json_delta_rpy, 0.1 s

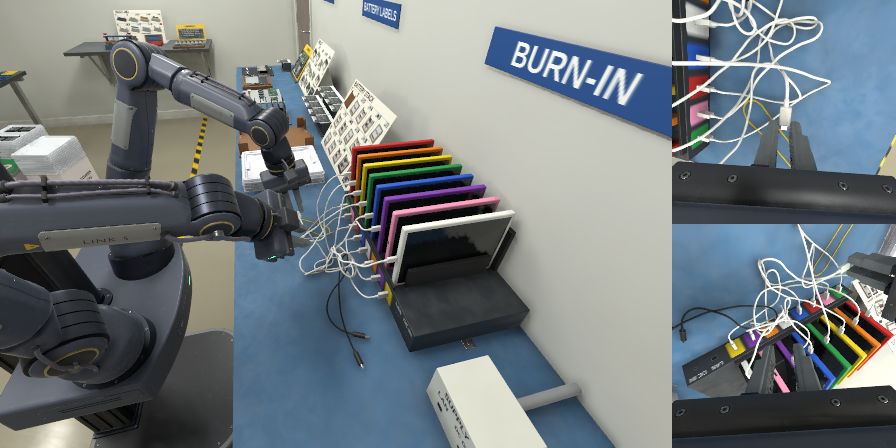R 482 -134 202, 57 41 -71, -1 87 50, 20. L 494 63 124, 19 -2 -98, -98 -9 -19, 12. Base. Camera 432 -585 607, 20 74 -64, 97 -24 1

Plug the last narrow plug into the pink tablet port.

{"left": {"position": {"x": 1.0, "y": -2.7, "z": 3.5}, "rotation": {"roll": 0.3, "pitch": -1.5, "yaw": -3.4}, "grip": 0.07}}
